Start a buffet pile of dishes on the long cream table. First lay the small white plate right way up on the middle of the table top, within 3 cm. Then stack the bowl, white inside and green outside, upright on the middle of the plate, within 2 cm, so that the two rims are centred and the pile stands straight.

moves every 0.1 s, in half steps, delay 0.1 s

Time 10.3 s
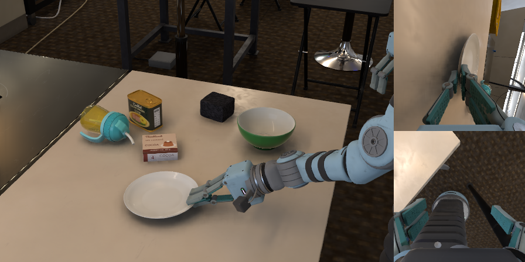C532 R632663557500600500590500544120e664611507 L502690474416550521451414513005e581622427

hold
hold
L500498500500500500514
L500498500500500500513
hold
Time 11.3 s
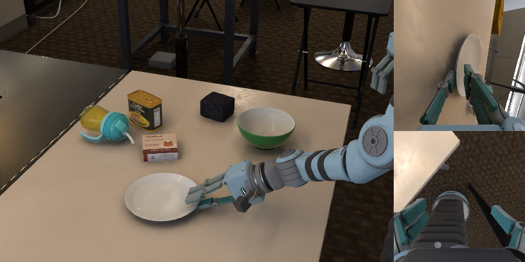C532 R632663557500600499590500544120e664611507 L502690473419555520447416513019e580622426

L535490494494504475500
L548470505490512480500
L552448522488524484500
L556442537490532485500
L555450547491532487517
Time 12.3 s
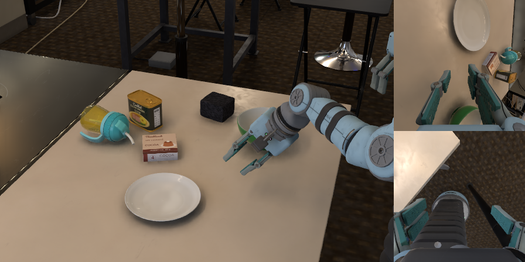C532 R632663557500600500590500544120e664611507 L529672490452583530436444553036e581621419

L563480568490532485500
L564484570490532485500
L564486570490532485500
L563492568490532485500
L560496563491528487500
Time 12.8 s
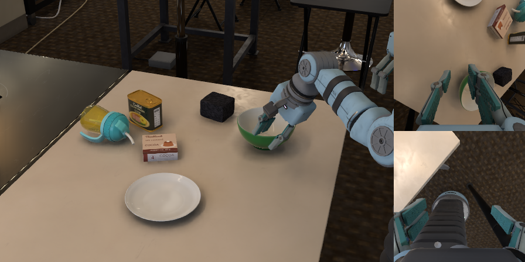C532 R632663557500600500590500544120e664611507 L544668506470590532447456573036e586624433

L551502554494524487500
L540506543495520489500
L523504525498512494500
L509500509
hold
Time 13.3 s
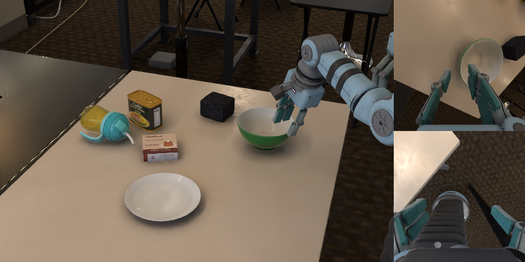C532 R632663557500600500590500544120e664611507 L556668519485594531459466585036e591623448

L500500497500500500500
hold
L500500500
hold
hold
hold
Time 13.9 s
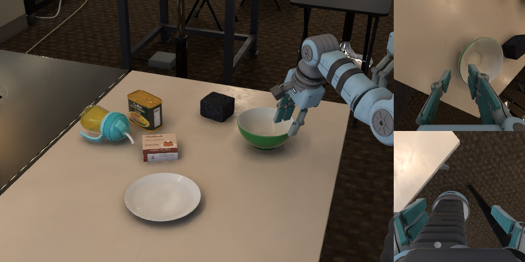C532 R632663557500600499590500544120e664611507 L556668519485594531459466585036e591623448

L499502498
hold
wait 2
L494526509
L490550517
L490554517
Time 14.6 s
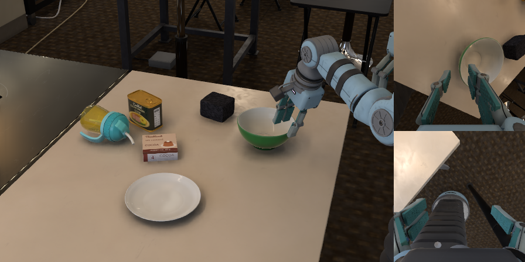C532 R632663557500600500590500544120e664611507 L555673520485594531459466585036e590623449

L495544513
L497530510
L498520504
hold
hold
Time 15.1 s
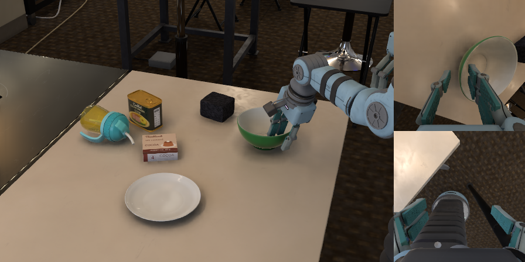C532 R632663557500600500590500544120e664611507 L554682523485594530459466585036e589622452

L500500500
hold
L501500502500500500464
hold
hold
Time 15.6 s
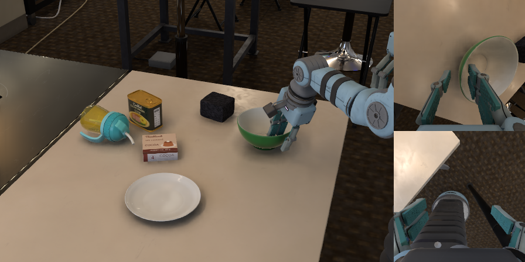C532 R632663557500600500590500544120e664611507 L554682523485594531459466585034e590622452

hold
L499500498
hold
L499496498
L499480498
L496460498
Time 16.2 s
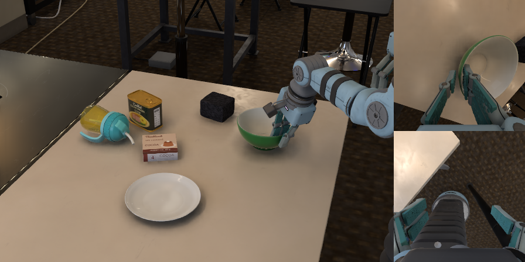C532 R632663557500600499590500544120e664611507 L554682523485594530459466585014e589622452

L486444490
L479438481
L481458484
hold
L498498501
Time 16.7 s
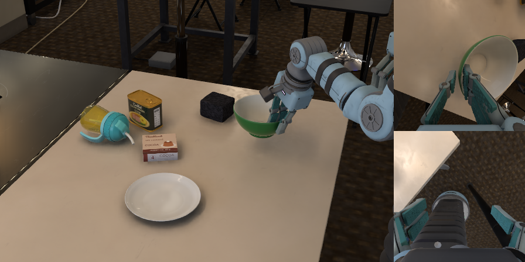C532 R632663557500600499590500544120e664611507 L550670520485594530459466585014e586622449

hold
hold
hold
hold
L502496499
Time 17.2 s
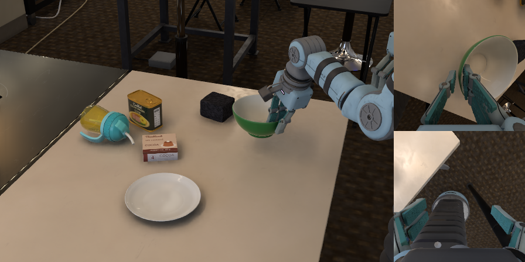C532 R632663557500600499590500544120e664611507 L550670520485594530459467585014e586622449

hold
hold
hold
L474496474
L447492447
L427490429503500500500
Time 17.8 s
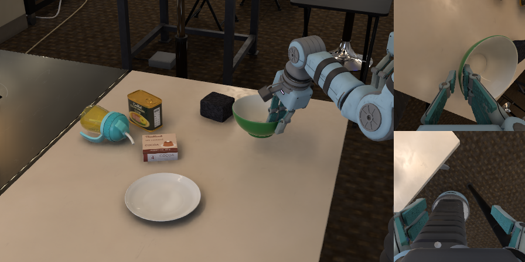C532 R632663557500600499590501544120e664611507 L549670518485594530459466585014e584622447

L418492423
L416494420
L417496422
L417498422498498504500
L416500420
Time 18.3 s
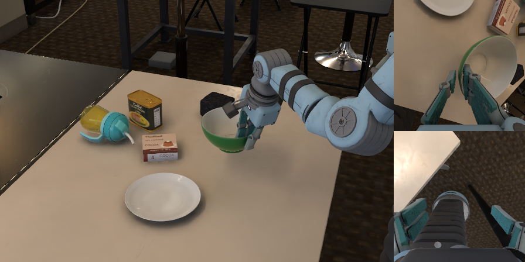C532 R632663557500600499590500544120e664611507 L528669498486594532459465585014e565615428

L415500418
L414502417
L415506416
L419510420
L423518427
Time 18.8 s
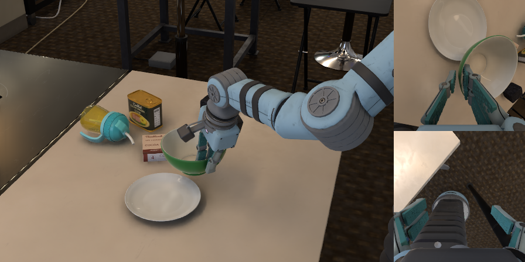C532 R632663557500600499590500544120e664611507 L505670477486594531459466585014e552602415

L431526434
L449532453
L473534473
L491530487
L500520497
